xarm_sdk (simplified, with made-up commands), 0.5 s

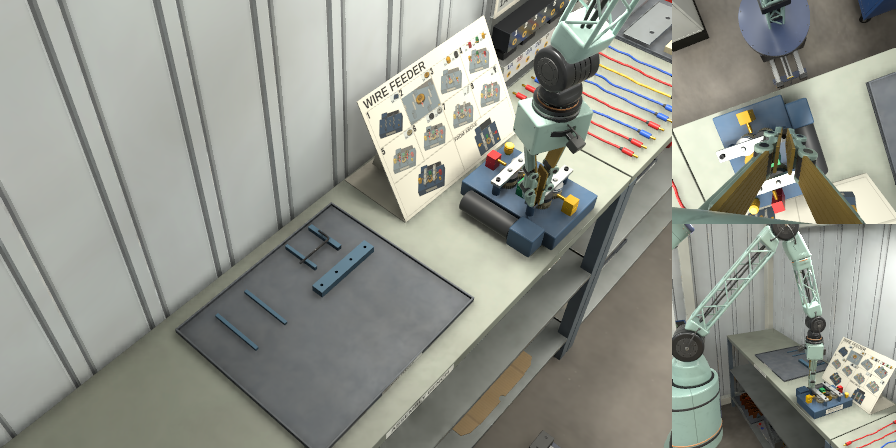R 610 -149 890, 0 0 -100, 47 89 0, 8. Base. Camera 122 929 2099, 46 -46 -76, -73 -69 -3
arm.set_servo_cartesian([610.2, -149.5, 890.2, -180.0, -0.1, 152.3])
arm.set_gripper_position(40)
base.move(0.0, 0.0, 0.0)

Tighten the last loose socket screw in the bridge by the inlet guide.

arm.set_servo_cartesian([610.4, -149.3, 890.2, -179.9, -0.1, 121.8])
arm.set_gripper_position(0)
